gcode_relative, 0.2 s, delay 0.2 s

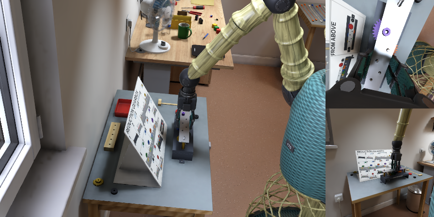R 562 -285 107, -1 0 -100, -96 27 1, 43. Camera 1021 1069 1123, -21 -81 -55, -98 21 7

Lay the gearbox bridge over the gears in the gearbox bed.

G91 G1 X-0.4 Y0.1 Z0.1 A0.0 B0.0 C0.0 S54.5
